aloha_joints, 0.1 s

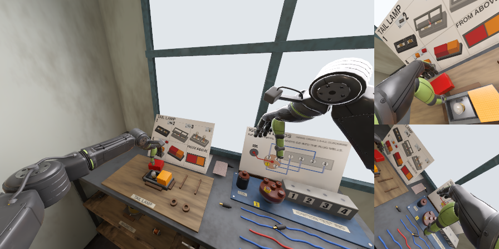R joints 88 50 -39 110 72 -115 45, 455 -262 344, 0 0 -100, 100 0 0, 96, tips 15 -12 123, 21 106 124, 4 106 125, -13 107 122, -28 104 102. L joints 89 27 -93 59 79 -51 22, 689 166 94, -1 0 -100, -97 26 1, 62, tips 15 -8 124, 21 -85 125, 4 -86 125, -13 -86 122, -28 -88 110. Torso joints 358. Base. Camera 116 -2 561, 91 -1 -41, -1 -100 0
[1.553, 0.473, -1.627, 1.028, 1.373, -0.897, 0.376, 0.65, 0.015, -0.008, 0.124, 0.021, -0.085, 0.125, 0.004, -0.086, 0.125, -0.013, -0.086, 0.122, -0.028, -0.088, 0.110, 1.536, 0.864, -0.679, 1.912, 1.253, -2.007, 0.783, 1.00, 0.015, -0.012, 0.123, 0.021, 0.106, 0.124, 0.004, 0.106, 0.125, -0.013, 0.107, 0.122, -0.028, 0.104, 0.102, 0.358, 0.000, 0.000, 0.000]

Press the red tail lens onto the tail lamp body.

[1.517, 0.422, -1.611, 0.891, 1.386, -0.865, 0.307, 0.65, 0.015, -0.008, 0.124, 0.021, -0.085, 0.125, 0.004, -0.086, 0.125, -0.013, -0.086, 0.122, -0.027, -0.089, 0.109, 1.536, 0.865, -0.679, 1.912, 1.254, -2.007, 0.784, 1.00, 0.015, -0.012, 0.123, 0.021, 0.106, 0.124, 0.004, 0.106, 0.125, -0.013, 0.107, 0.122, -0.028, 0.104, 0.102, 0.358, 0.000, 0.000, 0.000]
